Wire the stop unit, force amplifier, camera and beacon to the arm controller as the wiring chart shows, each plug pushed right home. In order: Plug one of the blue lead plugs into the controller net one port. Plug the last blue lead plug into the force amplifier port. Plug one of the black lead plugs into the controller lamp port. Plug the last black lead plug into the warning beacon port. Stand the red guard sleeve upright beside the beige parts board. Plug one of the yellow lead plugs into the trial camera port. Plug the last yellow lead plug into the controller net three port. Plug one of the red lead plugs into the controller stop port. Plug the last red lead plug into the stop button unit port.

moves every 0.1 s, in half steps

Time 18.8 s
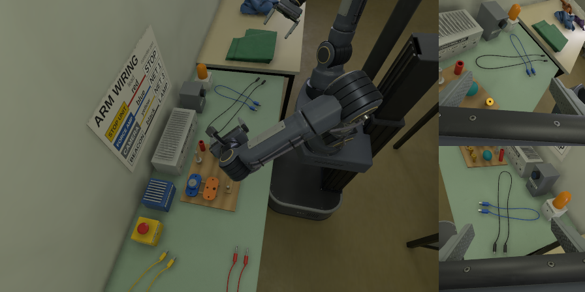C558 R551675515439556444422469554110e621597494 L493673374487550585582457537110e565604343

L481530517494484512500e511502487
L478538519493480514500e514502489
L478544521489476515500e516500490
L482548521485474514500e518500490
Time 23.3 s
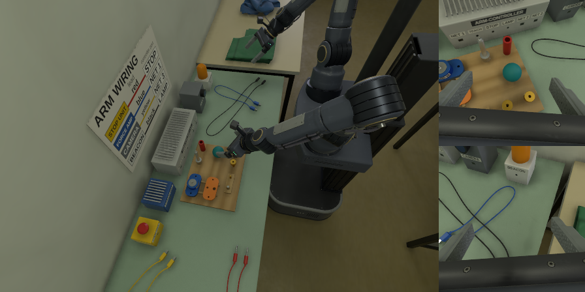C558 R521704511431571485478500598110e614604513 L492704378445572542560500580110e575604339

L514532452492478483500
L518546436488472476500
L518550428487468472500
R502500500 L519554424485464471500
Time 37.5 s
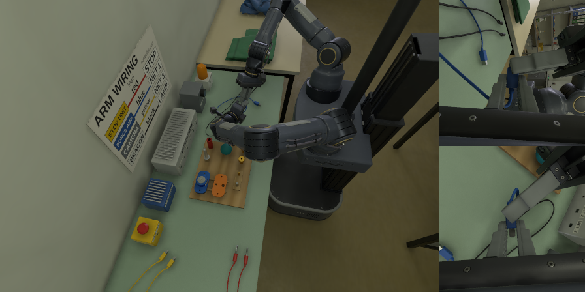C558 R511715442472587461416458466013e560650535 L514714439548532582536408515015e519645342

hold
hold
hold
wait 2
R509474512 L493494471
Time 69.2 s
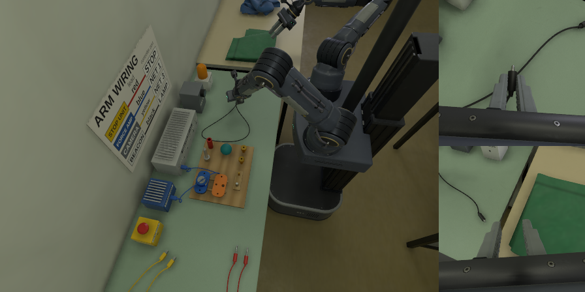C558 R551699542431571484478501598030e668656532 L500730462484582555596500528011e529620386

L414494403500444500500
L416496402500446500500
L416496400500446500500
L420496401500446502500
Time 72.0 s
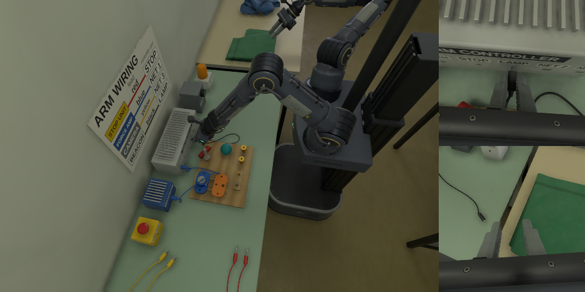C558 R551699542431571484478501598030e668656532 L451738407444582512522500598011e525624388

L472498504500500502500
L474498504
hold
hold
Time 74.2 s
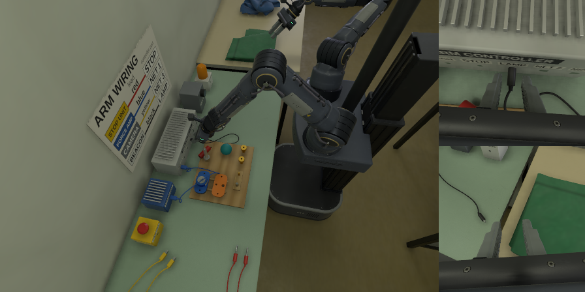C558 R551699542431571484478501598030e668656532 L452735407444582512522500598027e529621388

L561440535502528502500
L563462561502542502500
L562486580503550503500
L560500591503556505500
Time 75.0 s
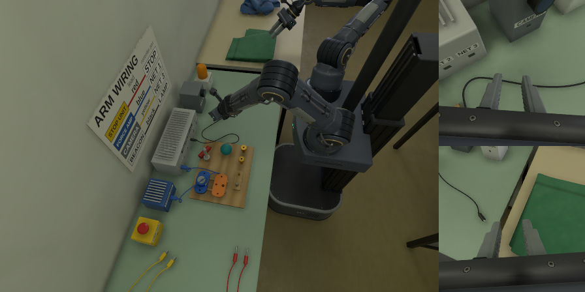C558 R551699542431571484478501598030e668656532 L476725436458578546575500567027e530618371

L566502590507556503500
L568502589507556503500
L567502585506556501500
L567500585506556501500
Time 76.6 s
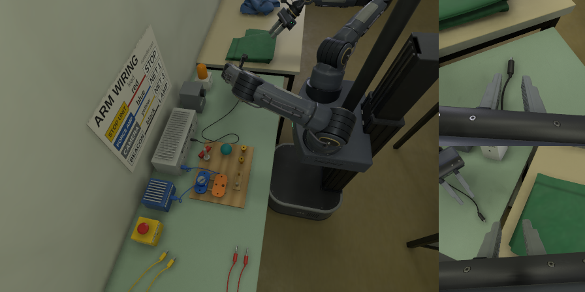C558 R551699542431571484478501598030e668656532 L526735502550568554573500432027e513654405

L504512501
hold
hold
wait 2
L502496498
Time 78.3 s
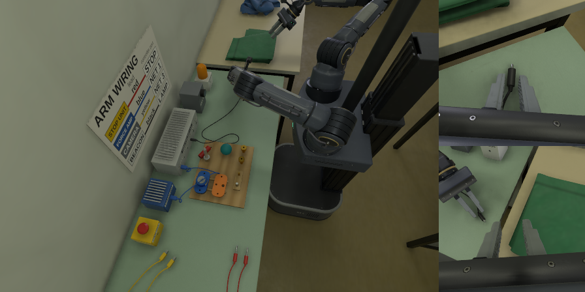C558 R551699542431571484478501598030e668656532 L532744509549568554574500433018e515661413

L510512508
hold
hold
L502498500500500500481
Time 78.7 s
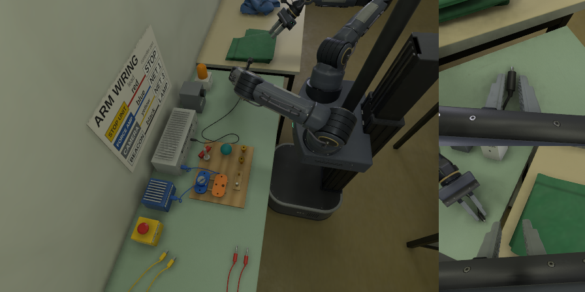C558 R551699542431571484478501598030e668656532 L533746510549568554574500433018e515662414

hold
hold
hold
hold
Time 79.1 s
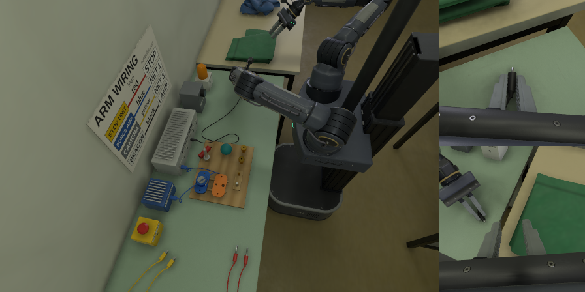C558 R551699542431571484478501598030e668656532 L533746511549568554574500433011e515662414

hold
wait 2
L502472498
L499446496502498500500
L489430498502486500500
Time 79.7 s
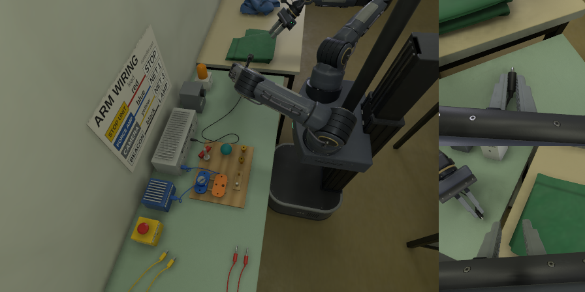C558 R551699542431571484478501598030e668656532 L533739510548568555575500434011e516658413

L477434499500470500500
L465452498500456500500
L460478495500450500500
L456496496500446500500
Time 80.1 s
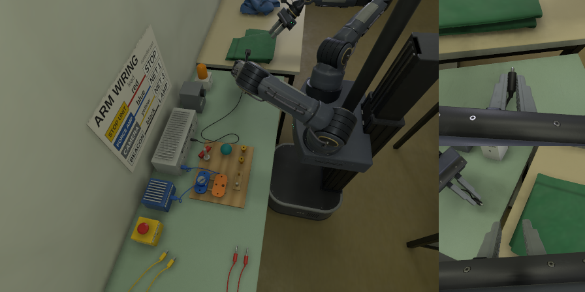C558 R551699542431571484478501598030e668656532 L526731510529568567592500461011e517647408

L456500496500446500500
L456502496500446500500
L454504494500446500500
L456502496500446502500
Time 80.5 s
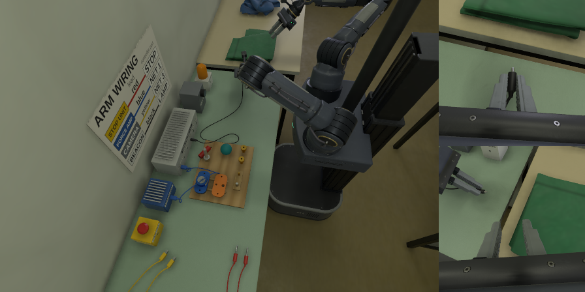C558 R551699542431571484478501598030e668656532 L516732510501568573600500499011e520641407

L455500494500446502500
L455500492500444500500
L454502488500446500500e545472545
L456504488500444500500
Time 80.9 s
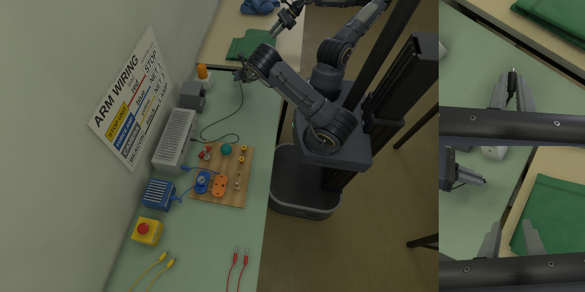C558 R551699542431571484478501598030e668656532 L506733508473568568593500537011e527636414

L458502487500446502500
L458504485500444500500
L458504485498444500500
L458502485498446500500
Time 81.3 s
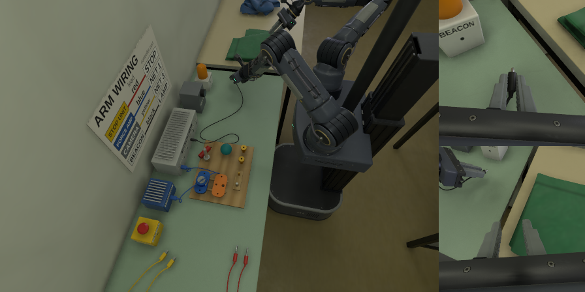C558 R551699542431571484478501598030e668656532 L497734506449568552571500570011e539633426

L460500485500446502500
L458500485500446502500
L456502486500446500500
L448506489500450500500
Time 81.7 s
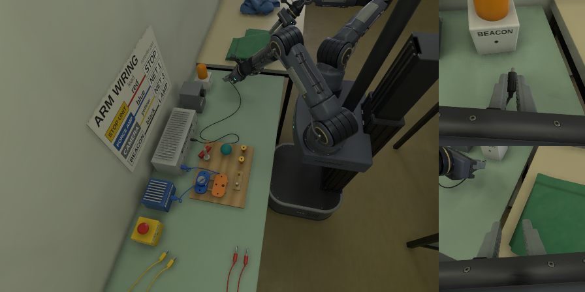C558 R551699542431571484478501598030e668656532 L489734503434568533544500590011e548636436

L442512491500454500500
L444514497500470498500
L453514503500486498500
L472508502
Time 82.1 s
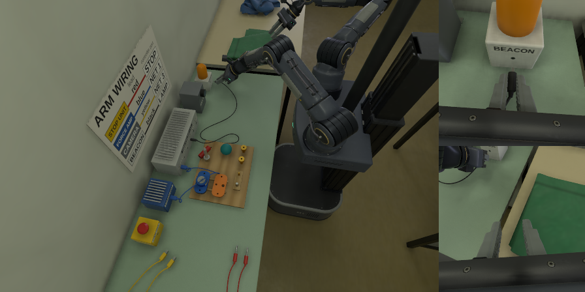C558 R551699542431571484478501598030e668656532 L477738503429569516522500598011e543645438

hold
hold
hold
L494498499500500502500
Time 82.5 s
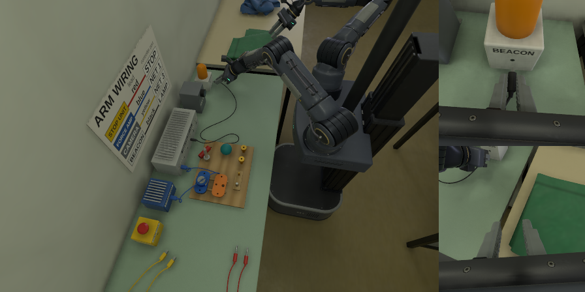C558 R551699542431571484478501598030e668656532 L476738503429568516522500597011e542647439

L486498501
L484500500
L485500499
L486500501
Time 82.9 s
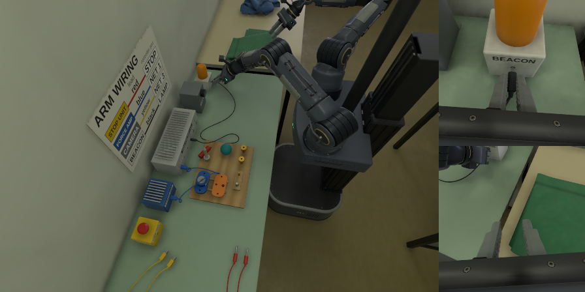C558 R551699542431571484478501598030e668656532 L473738503428568516522500598012e541648438

L484498502
L478498503
L474498504502500502500
L476498503502500502500
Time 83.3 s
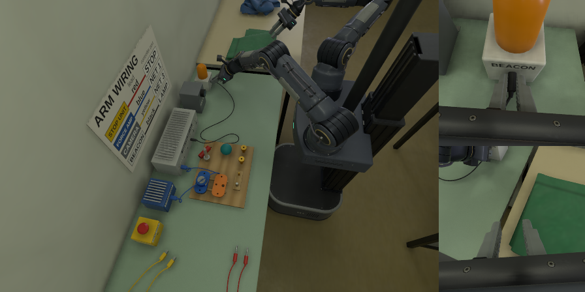C558 R552699542431571484478500598030e668656532 L471738504429569516522500598011e539650438

hold
hold
L486498501e506506509
L494498501
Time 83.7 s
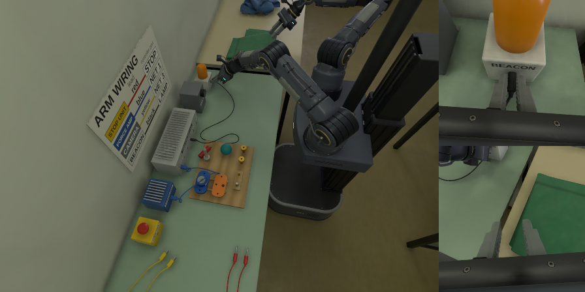C558 R552699542431571484478500598030e668656532 L471738504429569516522500598011e539650438

L504500499
L506500499
hold
hold
L506500499500500500516
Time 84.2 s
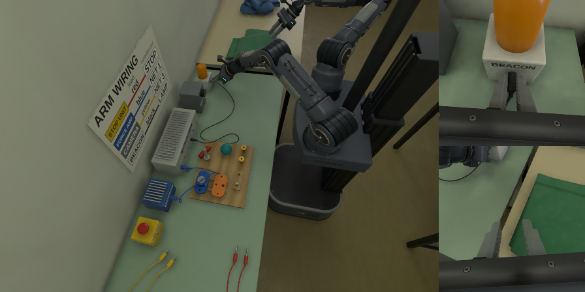C558 R551699542431571484478501598030e668656532 L471738504428568516522500598011e540650439

hold
hold
hold
hold
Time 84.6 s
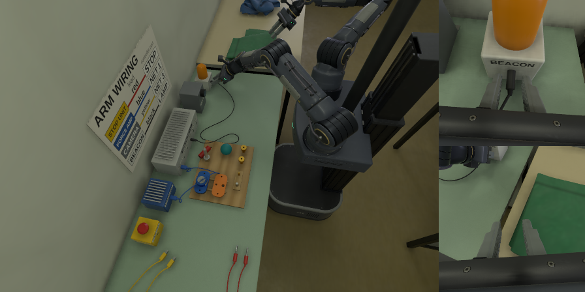C558 R551699542431571484478501598030e668656532 L472738504428568516522500598027e541650439

hold
hold
hold
L519476492
L537454483
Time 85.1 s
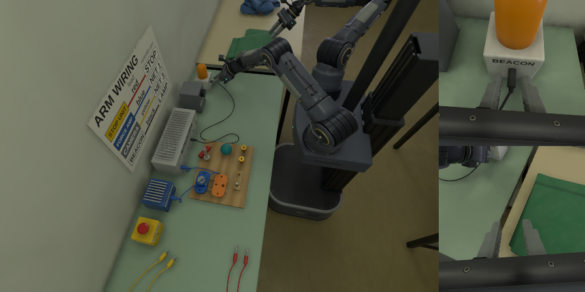C558 R551699542431571484478501598030e668656532 L474735503428568516522500598027e541648439

L549434464500504500500
L550434441500506498500
L541444412500510498500
L532456388500514498500
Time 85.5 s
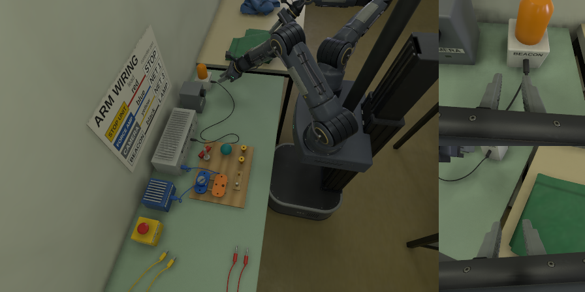C558 R551699542431571484478501598030e668656532 L483723490430568520527500596027e547629430

L525466375500516498500
L522468374500516498500
L525470375498516498500
L526470379498516498500
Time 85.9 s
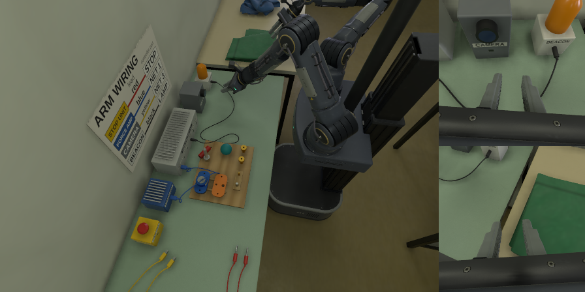C558 R551699542431571484478501598030e668656532 L487717468432569527537500593027e550613412

L525470377500516498500
L523470378500516498500
L522470372500518498500
L524470371498518498500
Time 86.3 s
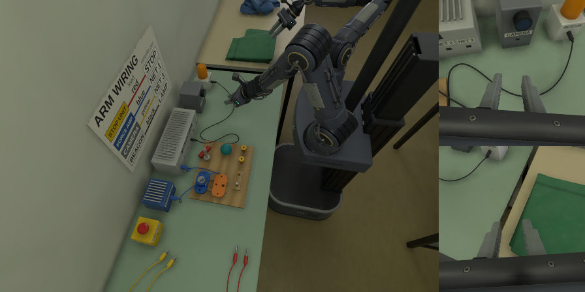C558 R551699542431571484478501598030e668656532 L492711443437569535548500588027e550604386

L526470371498516498500
L528470381500516498500
L524476398500514498500
L518480416500512498500
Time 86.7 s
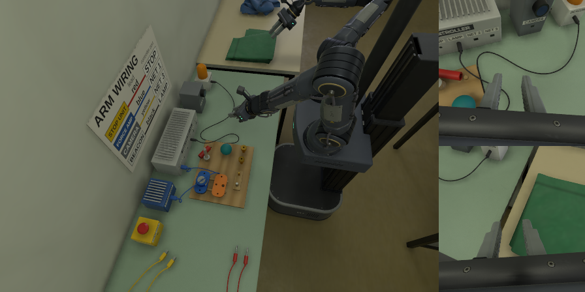C558 R552699542431571484478501598030e668657532 L498705417442570542559500581027e561601359

L514486435500508498500
L505492460
L501498487500502500500
hold
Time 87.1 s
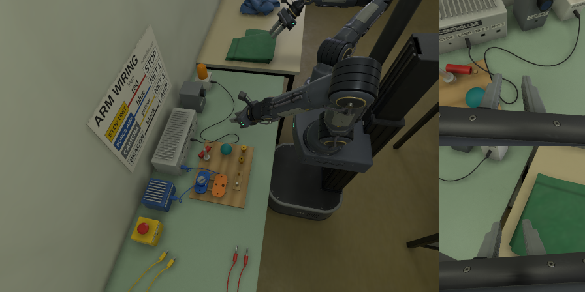C558 R552699542431571484478501598030e668656532 L499703411444571543561500579027e567601350

hold
hold
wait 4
B500501500
B500509500
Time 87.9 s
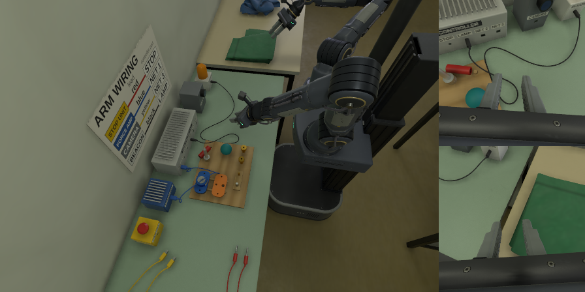C558 R551699542431571484478501598030e668656532 L499703411444571543561500579027e567601350

B500521500
L501502494 B500535500
B501546500
B501556500
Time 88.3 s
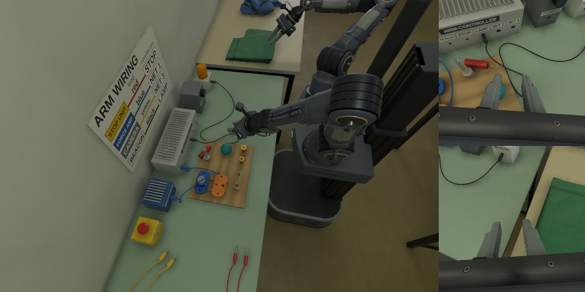C558 R549699529431571484478501598030e665656519 L497703398444571543561500579027e564601337

B501562500
B500566500
B500566500
B500564500
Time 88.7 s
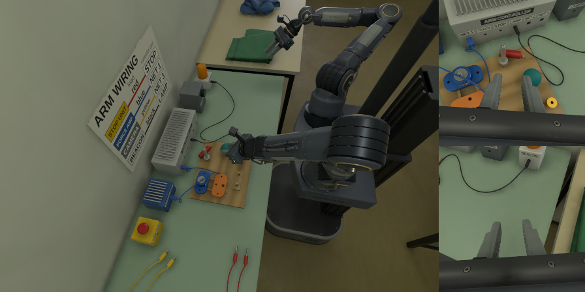C558 R542699500431571484478500598030e659656494 L490704369444571544561500579027e558601312

B501556500
B501548500
B501538500
B500524500
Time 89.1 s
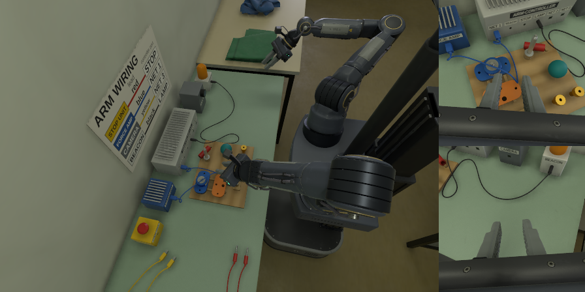C558 R537699482431571484478500598030e654656474 L485704351444570544561499579027e553601292

hold
hold
L501498504
hold
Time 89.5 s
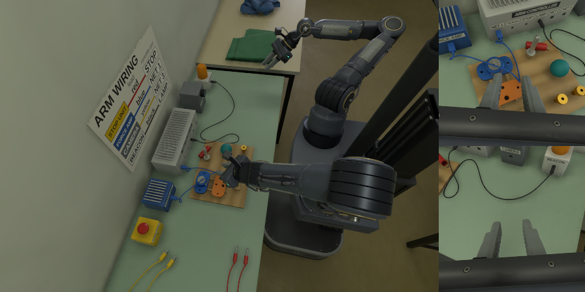C558 R538699482431571484478501598030e654656471 L485703351444571543561500579027e553601290

hold
hold
hold
R471504490502496498504
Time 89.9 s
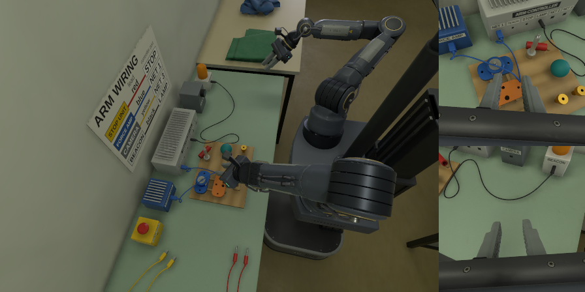C558 R537699481431571484478501598030e654656471 L485703350444571543561500579027e553601290

R438510481501490496503
R405514471502486491500
R389518464504482491500
R382518449506480490500
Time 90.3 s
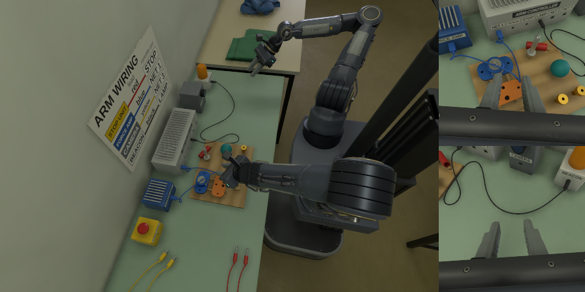C558 R517703475438575478467500594033e635651483 L485703350444571543561500579027e553601290

R385518436504480491503
R398520421504480489500
R411524406506480488500
R426524394508480490500
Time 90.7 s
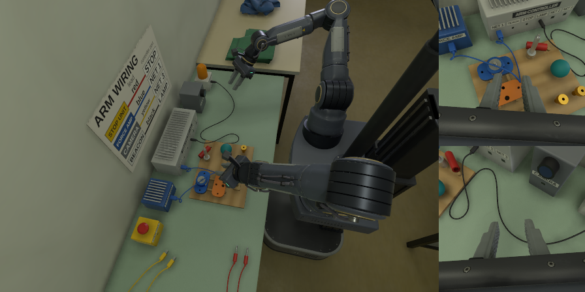C558 R496708458448581472454501589036e606647491 L485704350444571543561500579027e553601290

R439524385506480490500
R451524378506478490500
R461524376508478490500
R464524371508476490500
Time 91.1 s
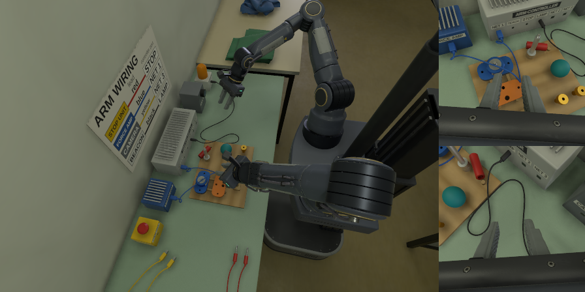C558 R486713433458586469440500580036e580645489 L485704350444571543561500579027e553601290

R462524377508476490505
R450524382508476492500
R440526391510476491500
R440540399508478492500
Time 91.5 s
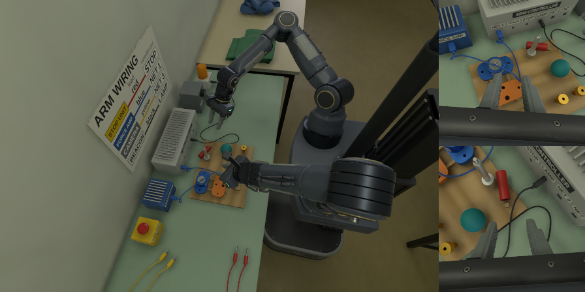C558 R477718412468589468429500570041e554648479 L485704350444571543561500579027e553601290

R448552418507482494497
R470560449503490497500
R488554476502496500500
R498536492
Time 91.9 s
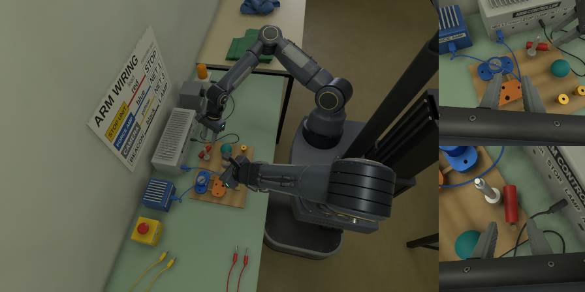C558 R469731400475592469423500564038e539655471 L485704350444571544561500579027e553601290

hold
hold
hold
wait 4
R502498502
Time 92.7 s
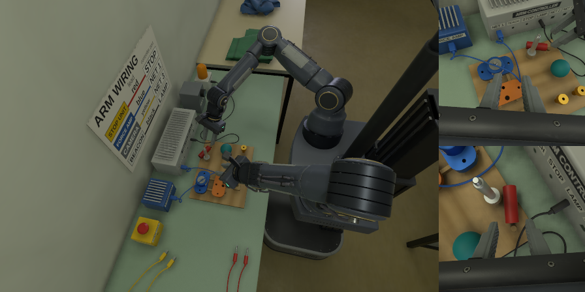C558 R469731400474591469423500564038e538656470 L485704350444571544561500579027e553601290

hold
hold
hold
R498518492500500500496e491518498
R493536485e482530492
